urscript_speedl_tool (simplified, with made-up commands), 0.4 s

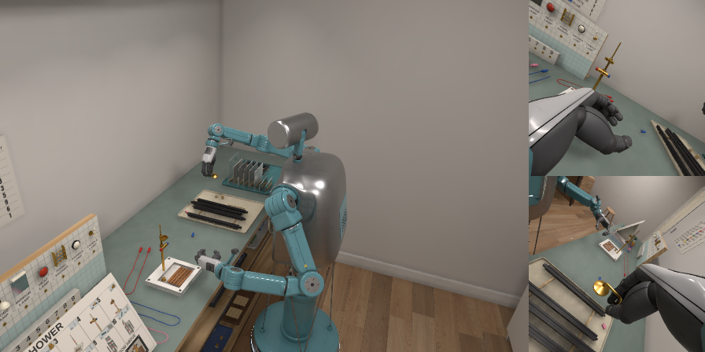R -227 892 1729, 0 100 0, -34 0 -94, 2, tips 15 36 124, 21 52 125, 4 54 126. L -168 1014 1265, -5 26 96, 100 0 5, 31, tips 15 -23 125, 21 -70 125, 4 -70 125. Base. Camera 1125, 3 46 89, 100 -6 0

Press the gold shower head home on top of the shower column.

right: speedl(in_tool([0.000, 0.001, -0.002, 0.00, 0.00, 0.00]), a=5)
right: rq_move(255)
right: set_thumb([0.001, 0.003, 0.000])
right: set_index([0.000, 0.000, 0.000])
right: set_middle([0.001, -0.003, 0.000])
left: speedl(in_tool([0.000, 0.000, 0.000, 0.00, 0.00, 0.00]), a=5)
left: rq_move(172)
left: set_thumb([0.000, 0.000, 0.000])
left: set_index([0.000, 0.000, 0.000])
left: set_middle([0.000, 0.000, 0.000])
set_base([-0.001, 0.010, 0.000])
